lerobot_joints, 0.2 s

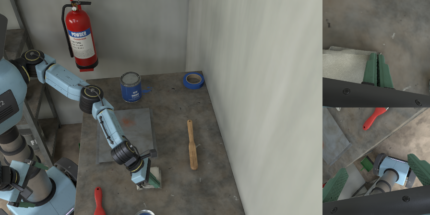R joints 94 32 -68 76 -73 94 -151, 521 -120 245, 0 46 -89, 34 -84 -43, 110. L joints 78 12 -78 38 45 -64 72, 730 223 23, 55 24 -80, 57 -81 15, 2. Torso joints 280. Camera 1180 -278 1158, -45 53 -72, 78 63 -1
{"right_j1.pos": 93.8, "right_j2.pos": 31.7, "right_j3.pos": -67.9, "right_j4.pos": 76.3, "right_j5.pos": -73.5, "right_j6.pos": 94.3, "right_j7.pos": -150.5, "right_grip.pos": 100, "left_j1.pos": 77.8, "left_j2.pos": 11.9, "left_j3.pos": -78.2, "left_j4.pos": 38.3, "left_j5.pos": 45.1, "left_j6.pos": -63.7, "left_j7.pos": 71.6, "left_grip.pos": 2, "t1.pos": 280.1}

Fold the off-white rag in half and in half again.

{"right_j1.pos": 93.9, "right_j2.pos": 31.7, "right_j3.pos": -67.9, "right_j4.pos": 76.3, "right_j5.pos": -73.5, "right_j6.pos": 94.3, "right_j7.pos": -150.5, "right_grip.pos": 100, "left_j1.pos": 77.8, "left_j2.pos": 12.2, "left_j3.pos": -78.3, "left_j4.pos": 39.0, "left_j5.pos": 44.9, "left_j6.pos": -63.9, "left_j7.pos": 71.9, "left_grip.pos": 0, "t1.pos": 280.1}
